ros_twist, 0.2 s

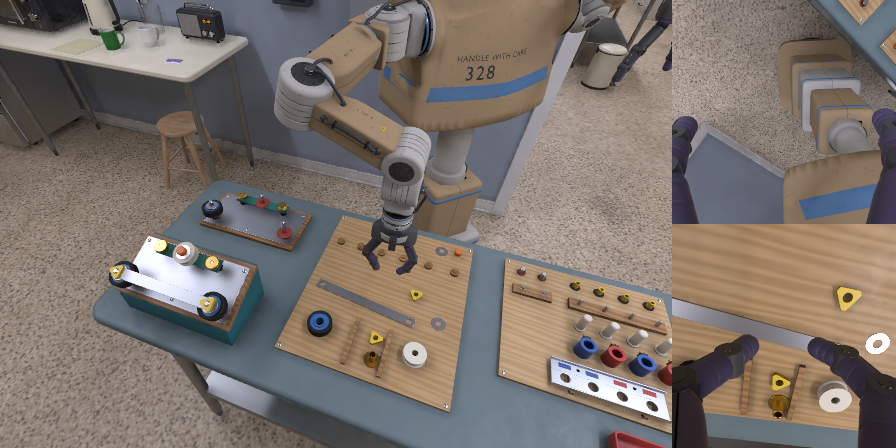R 326 -385 1002, 0 0 -100, 57 82 0, 36, tips 0 -27 146, 0 26 147. L 282 201 1341, 0 0 -100, 0 -100 0, 126, tips 0 75 146, 0 -74 147. Base. Camera 753 -685 1653, -65 26 -71, 37 93 0

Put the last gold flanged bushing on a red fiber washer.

right_twist: {linear: {x: 0.066, y: -0.055, z: -0.008}, angular: {x: 0.00, y: 0.00, z: 0.00}}
right_gripper: {position: 0.034}
right_thumb: {thumb_x: 0.000, thumb_y: 0.000, thumb_z: 0.000}
right_index: {index_x: 0.000, index_y: 0.000, index_z: 0.000}
left_twist: {linear: {x: -0.001, y: 0.002, z: 0.000}, angular: {x: 0.00, y: 0.00, z: 0.00}}
left_gripper: {position: 0.126}
left_thumb: {thumb_x: 0.000, thumb_y: 0.000, thumb_z: 0.000}
left_index: {index_x: 0.000, index_y: 0.000, index_z: 0.000}
cmd_vel: {linear: {x: 0.000, y: 0.000}, angular: {z: 0.00}}
